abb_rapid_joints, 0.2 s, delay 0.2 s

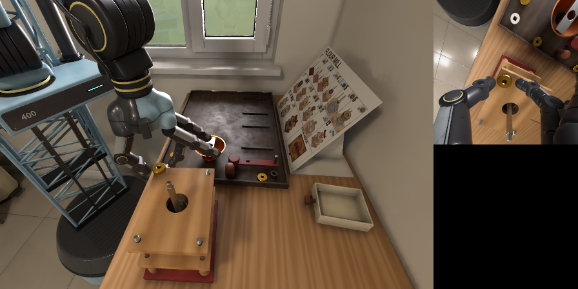R joints 9 23 15 119 -9 39 -45, 612 36 1031, 0 1 -100, 56 83 1, 37, tips 0 -31 176, 30 124 157, 0 29 178, -30 125 157. Torso joints 555. Camera 912 -141 1364, -46 60 -66, 81 59 -3
MoveAbsJ [9.1,23.0,15.0,118.9,-8.8,38.9,-44.7], vmax, fine, tool0;
g_MoveTo 37.0;
Set_thumb [0.0,-31.4,175.9];
Set_index [30.3,124.3,156.9];
Set_middle [0.0,28.8,178.3];
Set_ring [-30.3,124.9,156.8];
Set_torso [555.0];

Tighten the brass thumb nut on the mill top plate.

MoveAbsJ [9.1,22.9,15.0,119.0,-8.7,38.9,-44.5], vmax, fine, tool0;
g_MoveTo 26.5;
Set_thumb [0.0,-26.3,175.9];
Set_index [30.3,124.3,157.7];
Set_middle [0.0,22.8,178.3];
Set_ring [-30.3,124.5,157.3];
